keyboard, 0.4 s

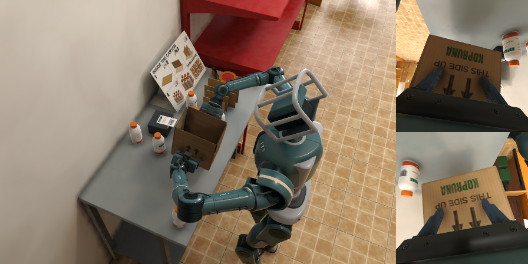R 15 1365 1122, -40 56 -72, 91 17 -38, 88. L -52 1367 964, 23 56 79, -91 -16 38, 88. Base. Camera 2432, -1 78 63, 100 1 0

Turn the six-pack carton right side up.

R> a1 f25 w2 k3 l8 x1 L> a2 f25 w1 k3 l7
